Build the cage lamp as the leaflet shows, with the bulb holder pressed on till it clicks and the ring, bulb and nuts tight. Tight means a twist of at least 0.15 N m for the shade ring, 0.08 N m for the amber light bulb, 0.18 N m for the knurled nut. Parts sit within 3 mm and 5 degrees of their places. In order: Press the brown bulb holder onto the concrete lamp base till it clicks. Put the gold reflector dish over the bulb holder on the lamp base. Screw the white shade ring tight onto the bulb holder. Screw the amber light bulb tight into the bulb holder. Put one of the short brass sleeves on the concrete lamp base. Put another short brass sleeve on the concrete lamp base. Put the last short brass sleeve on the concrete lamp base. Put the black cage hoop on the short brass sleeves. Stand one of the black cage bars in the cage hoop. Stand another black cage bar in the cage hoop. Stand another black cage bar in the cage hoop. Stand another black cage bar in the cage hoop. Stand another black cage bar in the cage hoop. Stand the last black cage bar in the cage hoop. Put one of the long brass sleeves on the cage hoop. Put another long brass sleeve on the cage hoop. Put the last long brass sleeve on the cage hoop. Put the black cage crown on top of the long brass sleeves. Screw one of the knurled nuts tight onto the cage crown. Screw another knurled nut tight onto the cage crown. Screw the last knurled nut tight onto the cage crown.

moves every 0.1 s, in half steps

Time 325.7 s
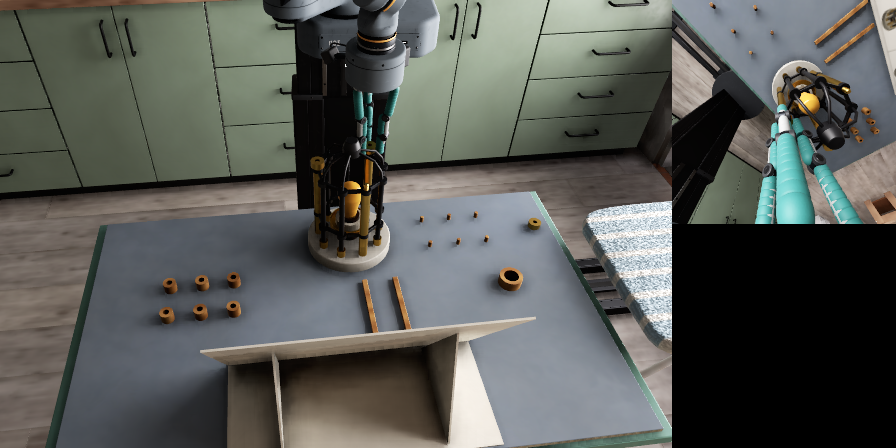C544 R514664475500600500510500401023e494541501

R500502500500616500500
R500502500500618500500
R500502500498618500500
R500502500498616500500
R502502500500616500500
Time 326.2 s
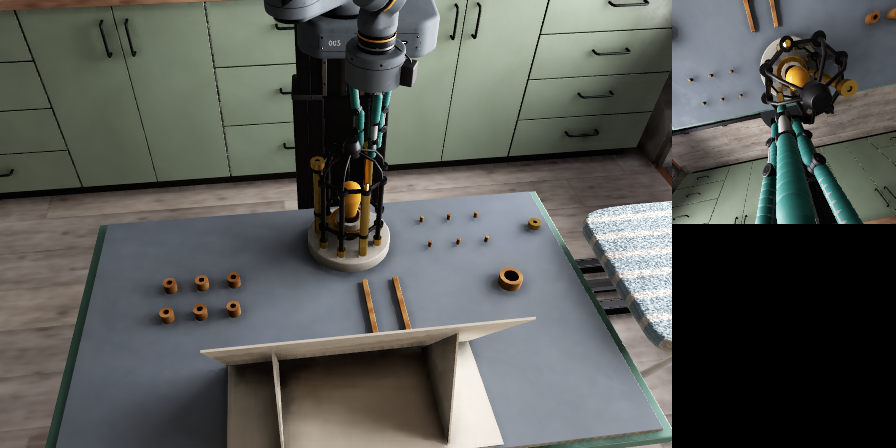C544 R514664475500600500416500446023e495541501

R502502500500618498500
R502502500498618500500
R502502500498616500500
R502502498498616500500e495506505
R502502498498616498500
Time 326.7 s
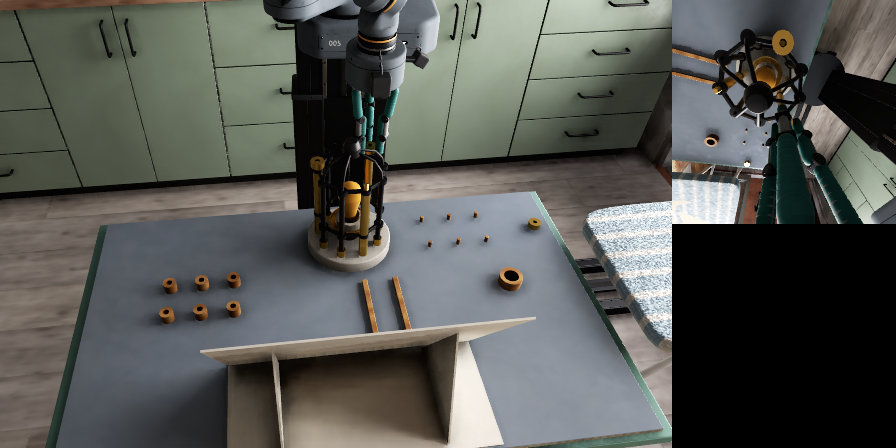C544 R514665475499600500414500551023e494541501

R500502498498616498500
R500502498498618500500
R500502498500618500500
R500502498500616500500
R500502498498616500500
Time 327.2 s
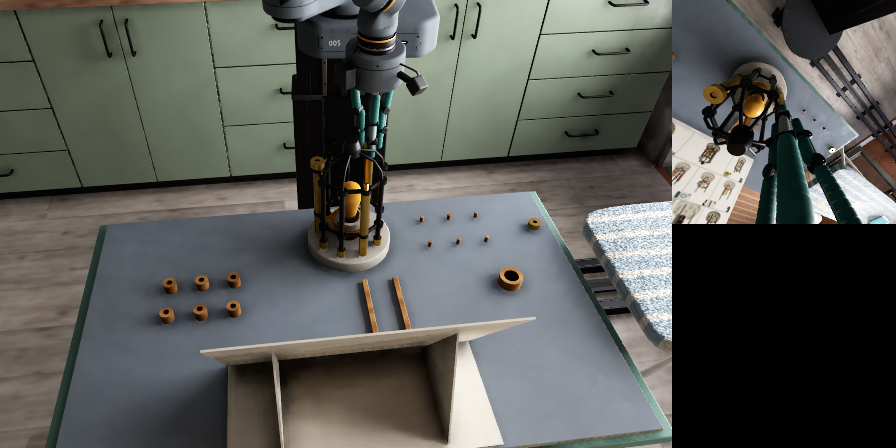C544 R514665475500600500506500600023e494542501

R500502498498618500500
R500502498500618500500
R500502498500590500500
R500502498500544500500
hold
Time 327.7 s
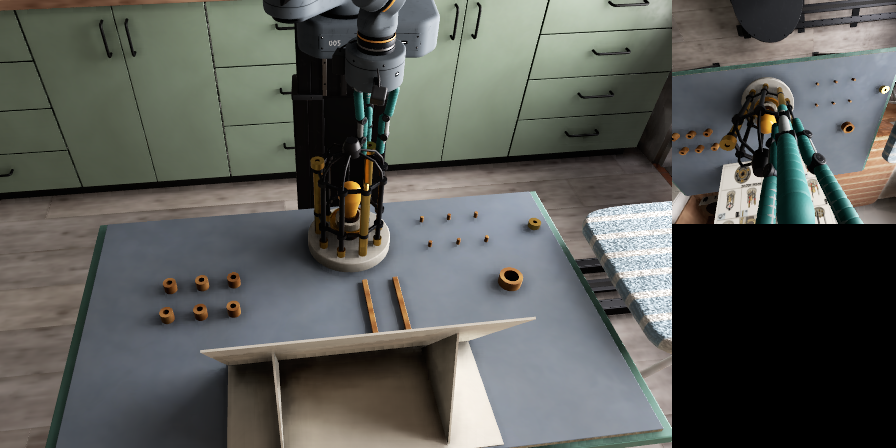C544 R514665475500600500572500569023e494542501

hold
R500502498500500500514
R500502498500500500507
hold
hold
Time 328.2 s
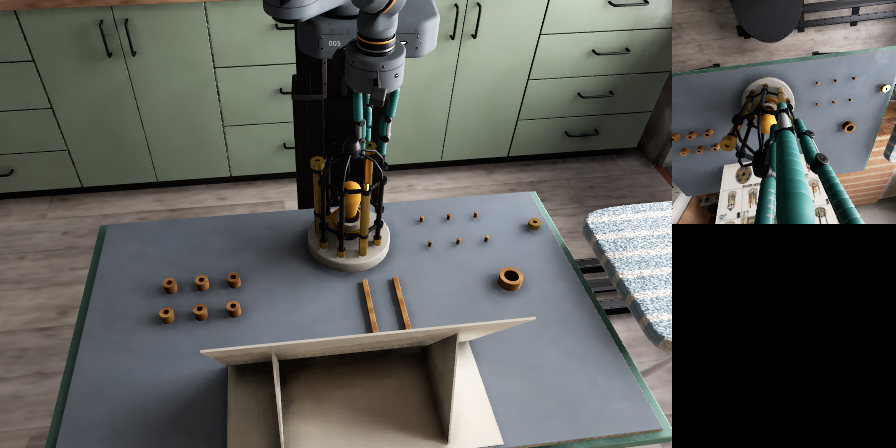C544 R514665475500600500573500569031e494542501

R500500502500492500500
R500498502500454500500
R500498500500412500500
R500498500500394500500
R500500500500392500500
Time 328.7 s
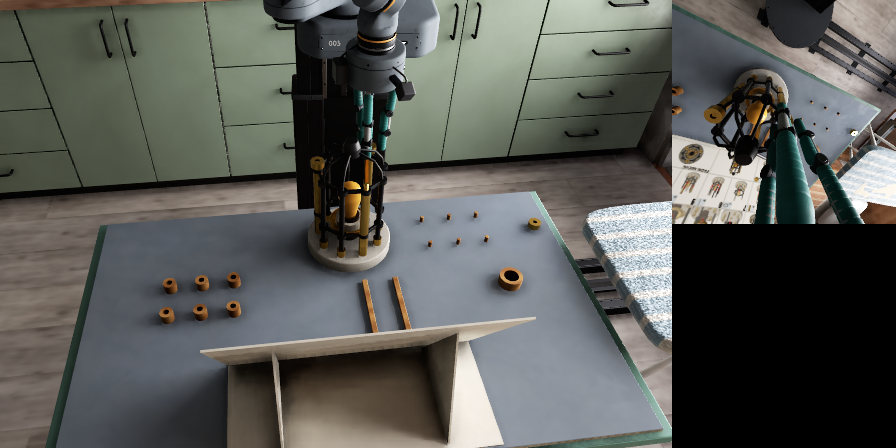C544 R514665475500600500516500599031e494541501

R500500500500392500500
R498500500500392500500
R498500500500392500500
R500500500500392500500
R500500500500392500500
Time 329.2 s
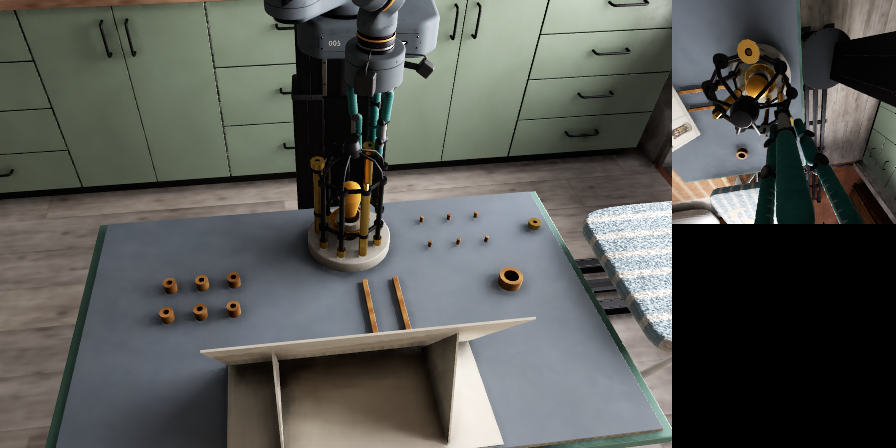C544 R514665475500600499425501566031e494541501

R500500500500392500500
R500500500500392500500
R500500500500392502500
R502500500500392502500
R502500500502390500500
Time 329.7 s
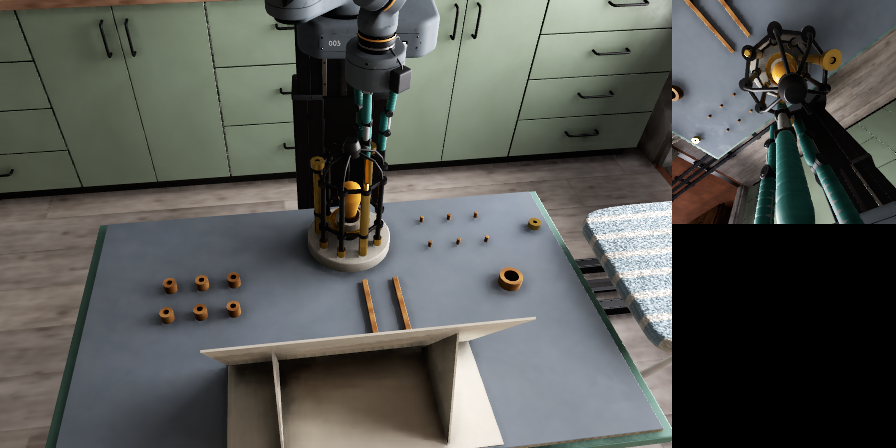C544 R514665475500600499402500480031e495541501

R500500500502390500500
R498500498500392500500
R500500500500392500500
R500500500500392500500
R500500500500392502500
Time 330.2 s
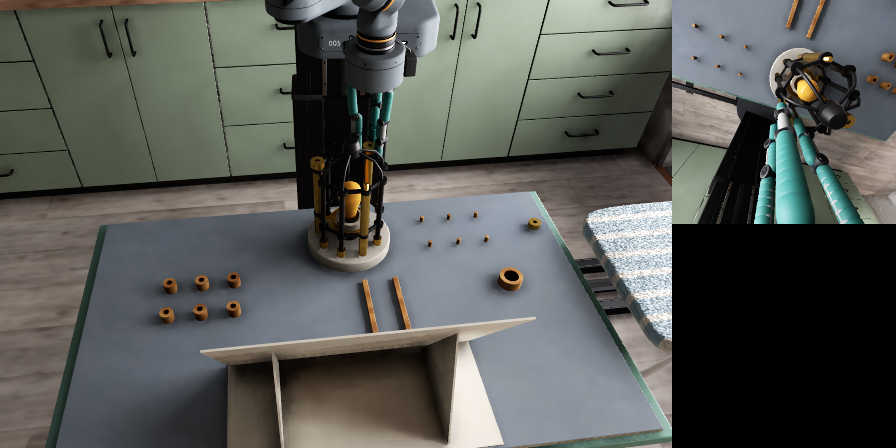C544 R514665475500600499477499403031e495541501

R500500500500392502500
R500500500500392500500
R500500500502392500500
R498500500500392500500
R500500500500392500500
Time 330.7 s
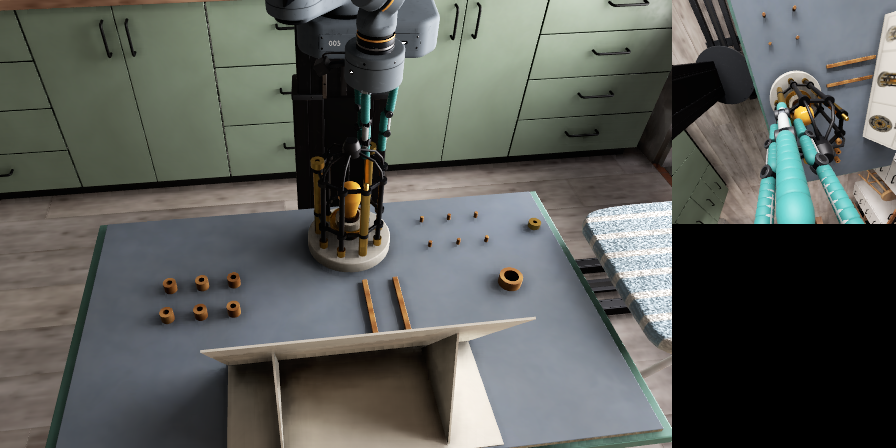C544 R514665475501600499571499429031e495541501

R500500500500392502500
R500500500500392502500e498504502
R500500500500392500500
R500500500500398500488
R500500500500436500500
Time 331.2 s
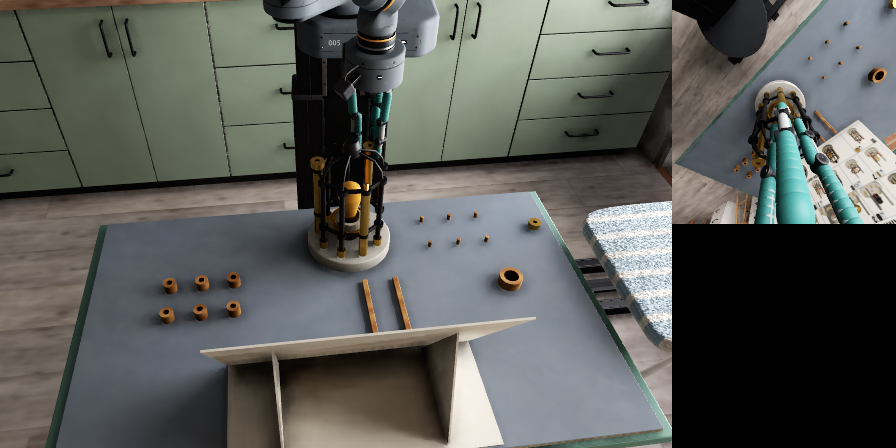C544 R514664475500600499598500517028e494541501

hold
R500500500500498500500
R500500498
hold
R500500498500508500494
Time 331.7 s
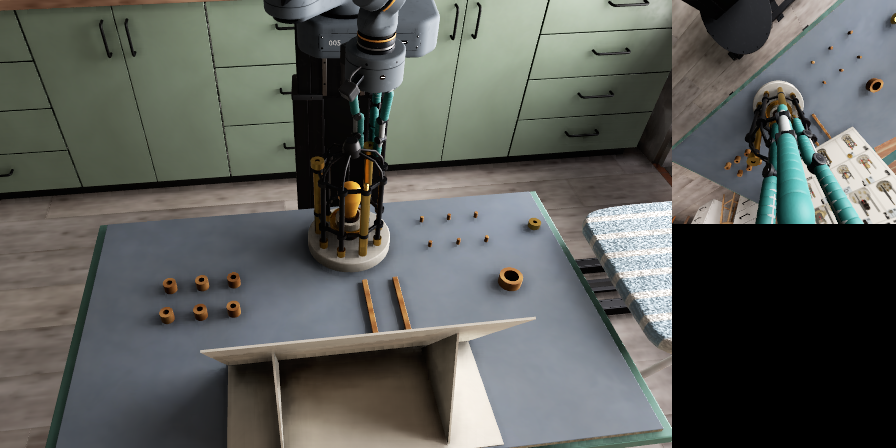C544 R514665475500600499598500521024e494541501

R500502498500550500500
R500502498500594500500
R500502498500614500500
R500502498500616500500
R500502498498618500500
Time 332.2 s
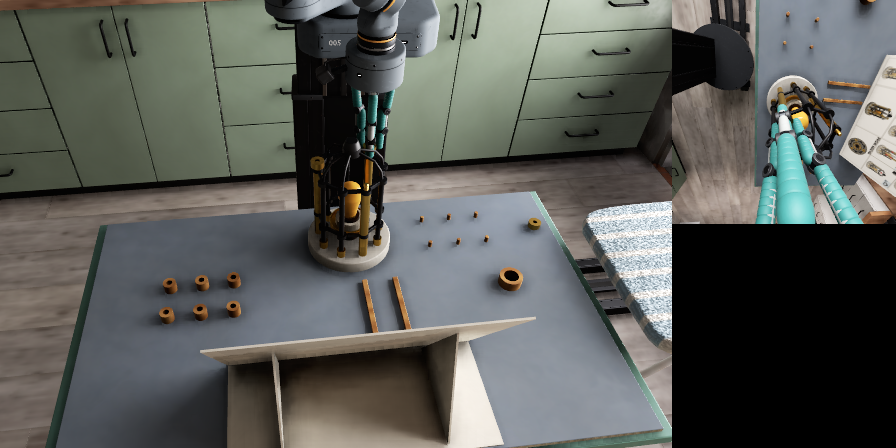C544 R514665475500600500584500445023e495541501

R500502498498618500500
R500502498500616500500e495506503
R500502498500616500500
R500502498500618500500
R500502498500618500500
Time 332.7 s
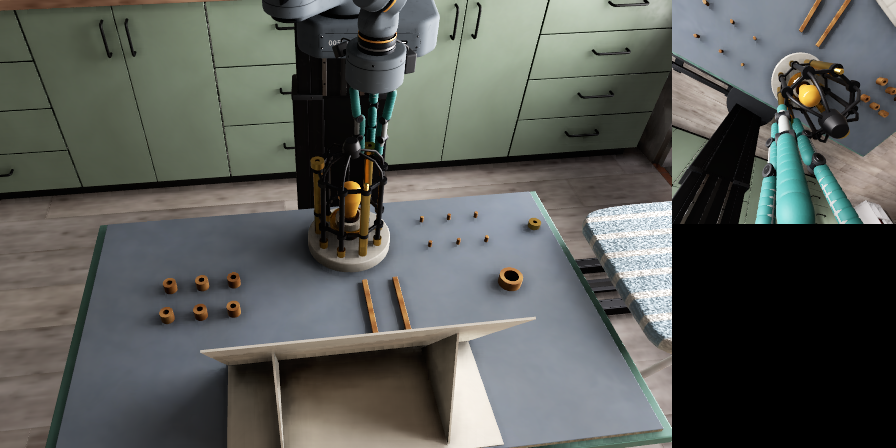C544 R514665475500600500477500403023e494542501

R500502500498616500500
R500502500498616500500
R500502500500616500500
R500502500500618498500
R500502500498618498500
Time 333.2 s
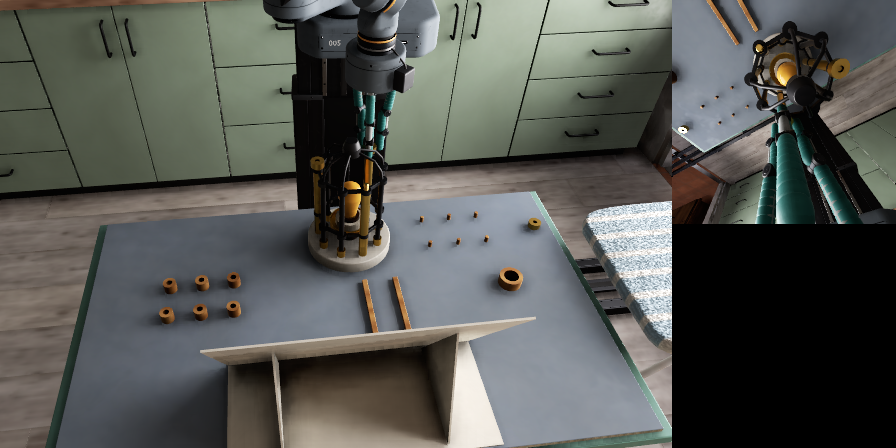C544 R514665475500600500403500476023e494542501

R500502500498616500500
R500502500500616500500
R500502500500616500500
R500502500500616500500
R500502500500618500500
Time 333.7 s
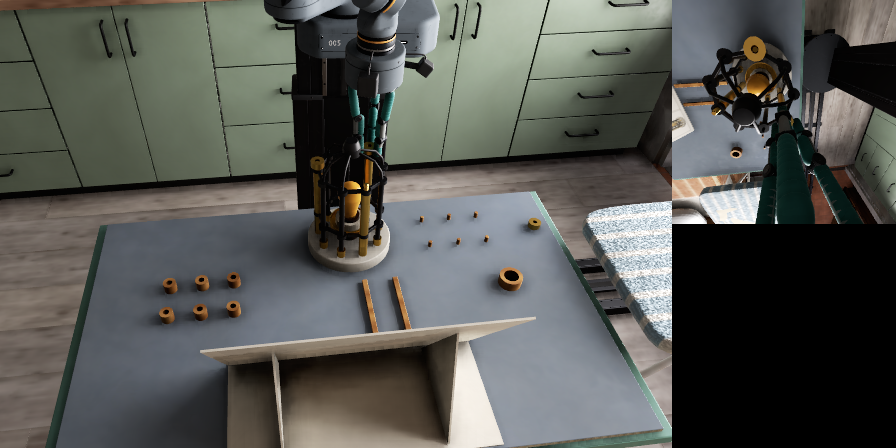C544 R514665475500600500434500575023e495541501

R500502500498618500500
R500502500498616500500e497504505
R502502500498616500500
R502502500498618500500
R502502500500618500500
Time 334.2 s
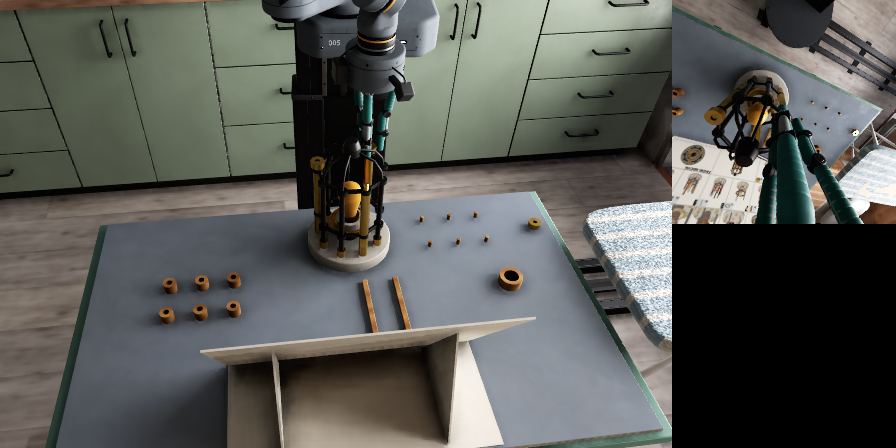C544 R514665475500600500528501596023e494542501

R502502500500608500500
R502502498500568500500
hold
hold
hold
R502502498500500500514
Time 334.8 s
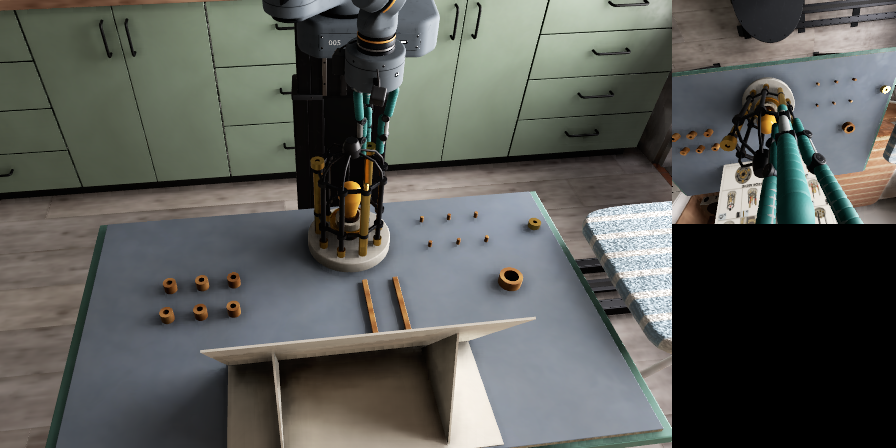C544 R514665475500600500572500569023e494542501

R502502498500500500507
hold
hold
R500500502500474500500
R498498502500432500500
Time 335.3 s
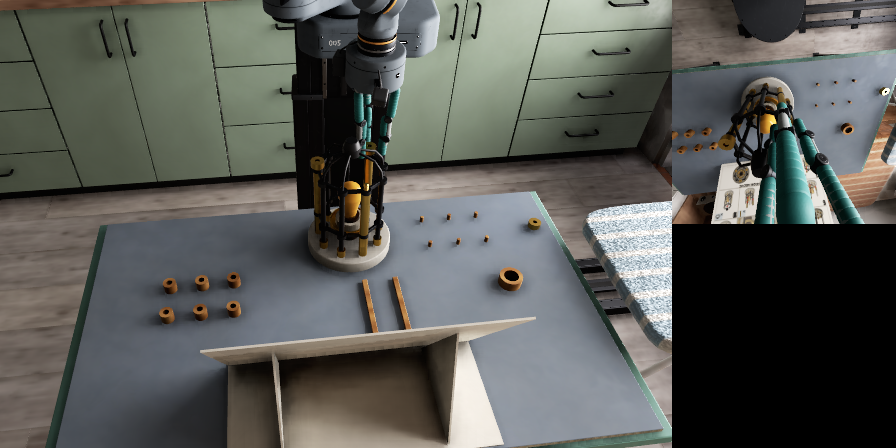C544 R514665475500600500567500574031e495542501

R500498500500402500500
R500498500500392500500
R500500500500392500500
R500500500500392500500
R500500500500390500500
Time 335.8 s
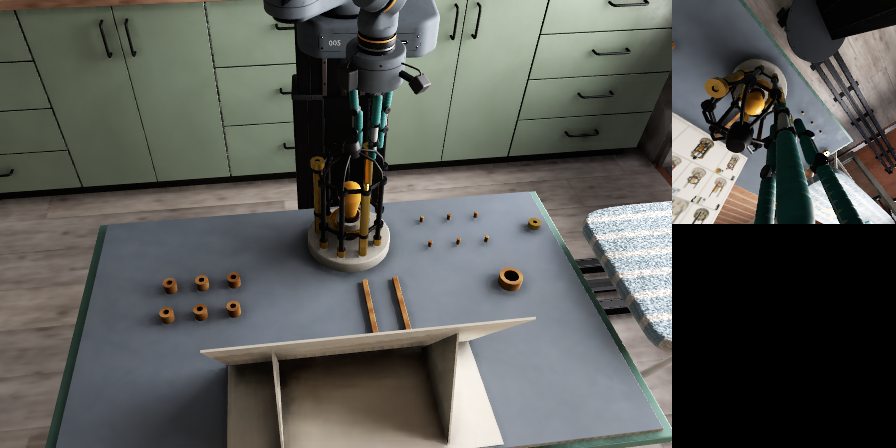C544 R514665475500600499476501597031e495541501

R500500500502390500500
R500502500502392500500
R500502500500392500500
R498500500500392500500
R500498500500392500500
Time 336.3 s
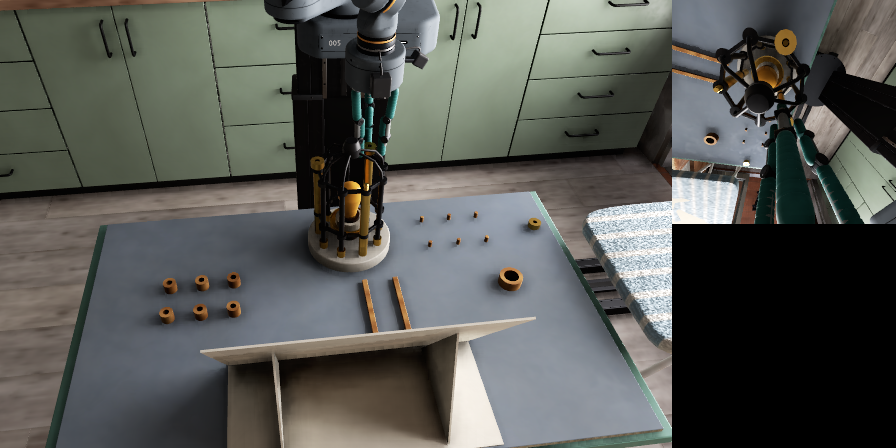C544 R514665475500600499404500530031e495541501

R500500500500392500500
R500500500500392500500
R500500500500392502500
R500500500500392502500e497504505
R500500500502392500500
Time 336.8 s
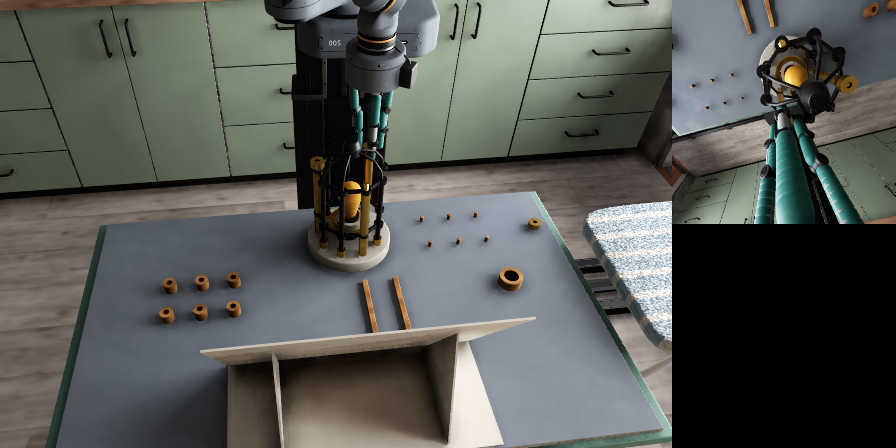C544 R514665475500600499425499434031e495541501

R500500500502392500500
R500500498500392500500
R502500500500390500500
R500500500500390500500
R498500500500392502500
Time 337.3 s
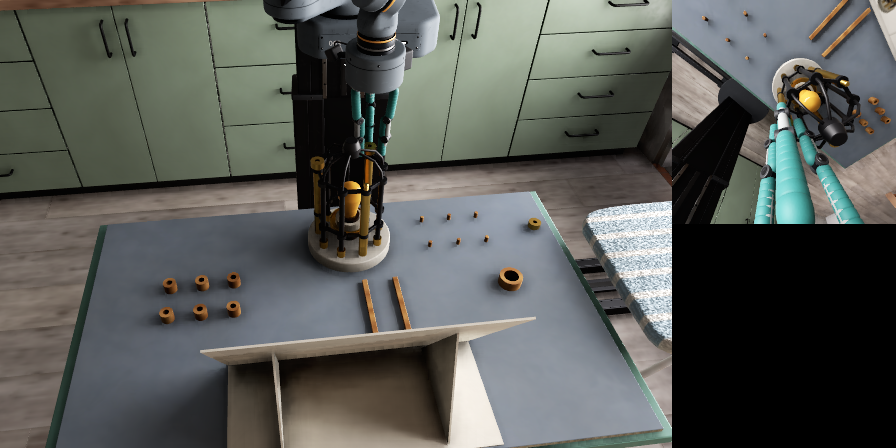C544 R514665475500600499508499400031e494541501

R500500500500392502500
R500500500500392500500
R500500500500392500500
R498500500500392500500
R500500500500392500500
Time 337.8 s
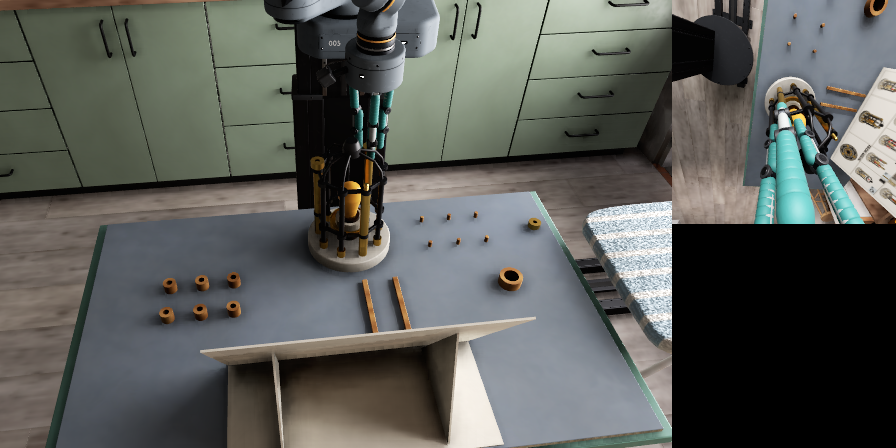C544 R514665475500600499593499464031e494541501

R502500500500392500500
R502500500500416502488
R500500500500460502500
R500500500500490500500
hold
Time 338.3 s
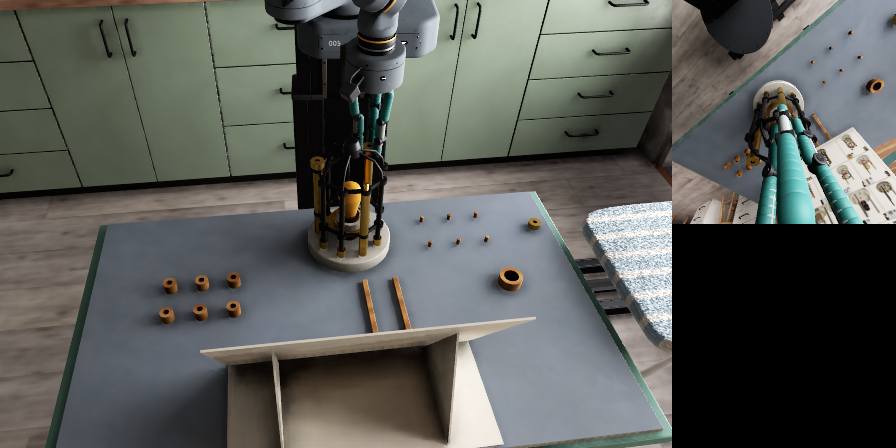C544 R514665475500600500598500522024e495541501

hold
R500500500500500500494
R500500500500526500500
R500502500500574500500
R500502500500606500500
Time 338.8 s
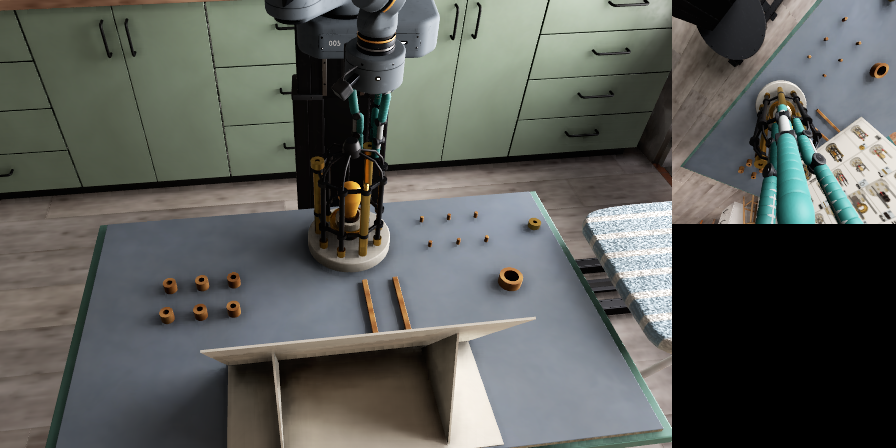C544 R514665475500600500600500507023e495541501

R502502500500616500500e497504503
R502502500500618500500
R502502500498616500500
R502502500498616500500
R502502498500616500500
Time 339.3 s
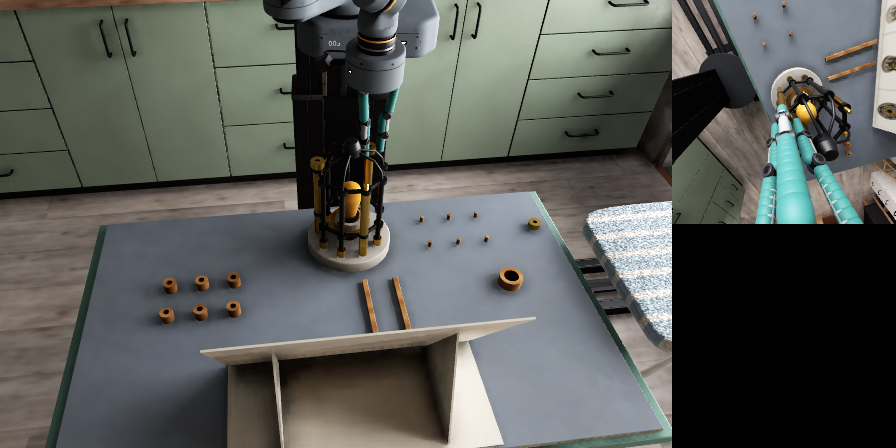C544 R514665475500600499543500410023e495542501

R500502498500616498500
R500502498498618498500
R500502498500618500500
R500502498500616500500
R500502498498616500500
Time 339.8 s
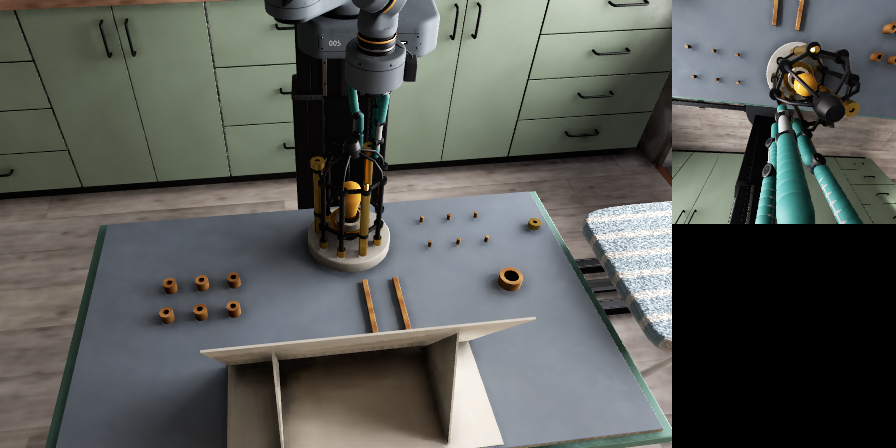C544 R514665475500600500439500421023e495541501

R500502498498618500500
R500502498498618500500e498502502
R500502498498616500500
R500502498498616498500
R500502498498616498500
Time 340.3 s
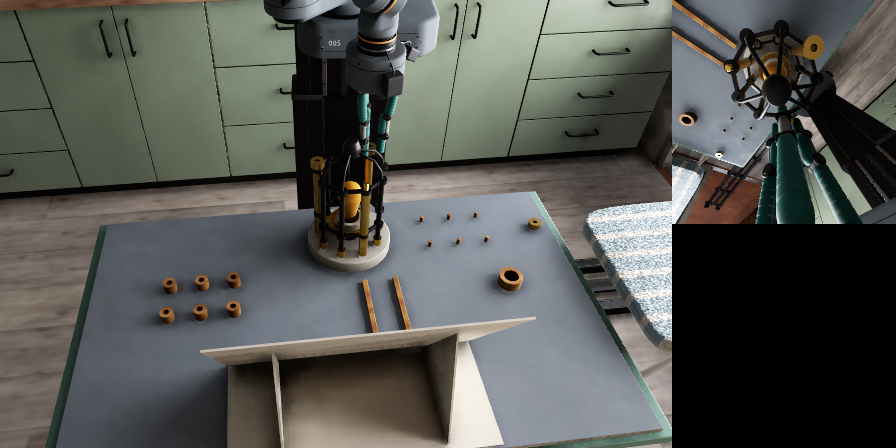C544 R514665475500600500400500508023e495542501

R500502498500616500500
R500502498500618500500
R500502500500618500500
R500502500498616500500e497506505
R500502500498616500500
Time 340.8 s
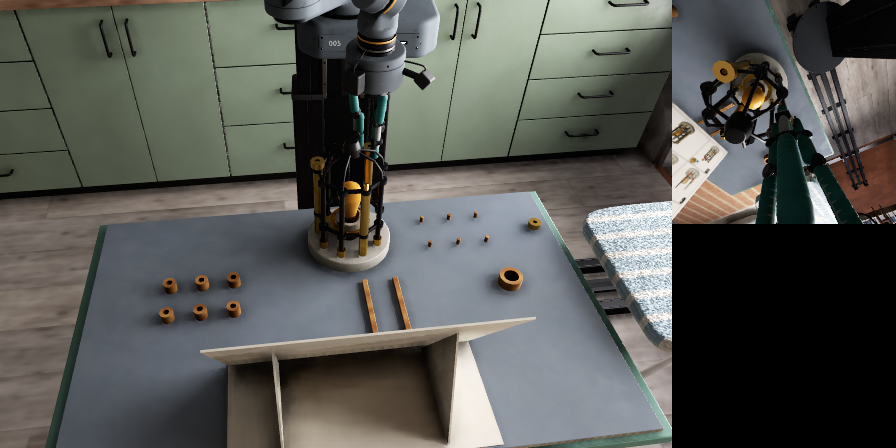C544 R514665475500600500472500596023e495542501

R500502500498616500500
R500502500500618500500
R500502500500618500500
R500502500500590500500
R500502500500544500500
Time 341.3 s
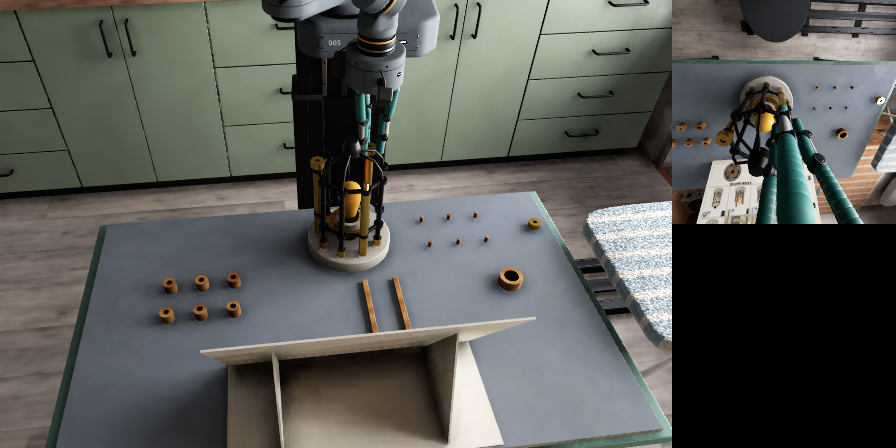C544 R514665475500600500568500573023e494542501

hold
hold
R500502500500498500515
R500502500500498500507
hold
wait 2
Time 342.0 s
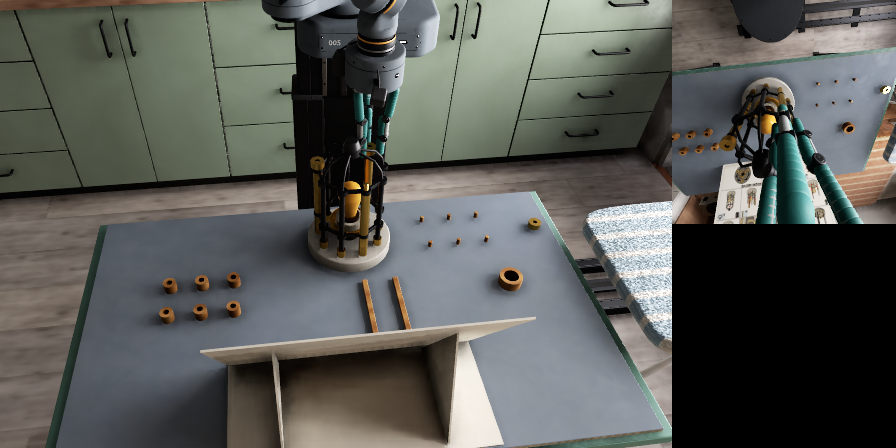C544 R514665475500600500572500570024e494542501

hold
hold
hold
R500500500500492500500
R500500500500454500500
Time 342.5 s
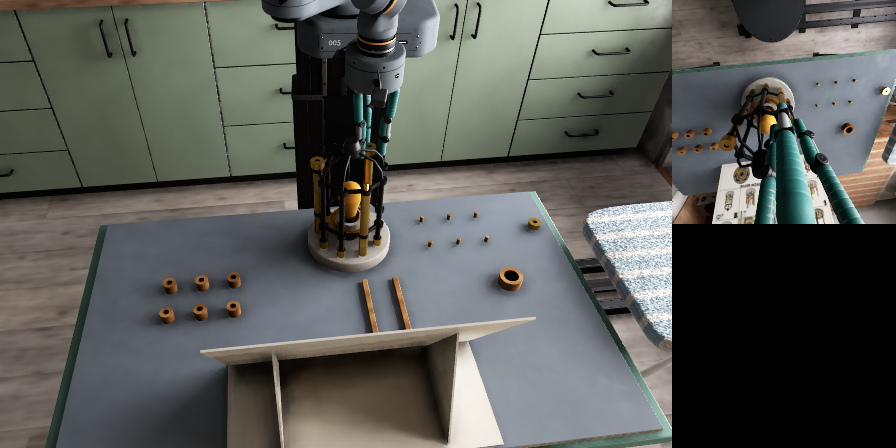C544 R514665475500600500570500571031e494542501

R500498500500414500500
R500498500500394500500
R500500500500390500500
R500500500500390500500
R500500500500390500500
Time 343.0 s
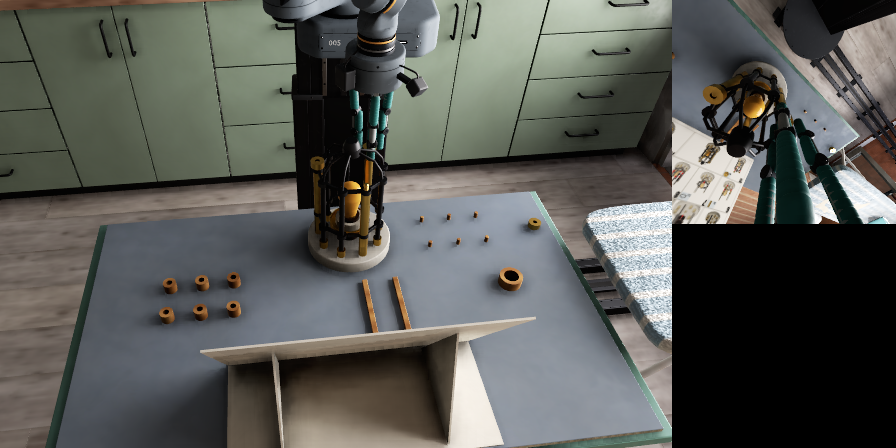C544 R514665475500600499494501600031e495542501

R500500500500390500500
R500500500502392500500
R500500500502392500500
R500500500500390500500
R500500500500390500500
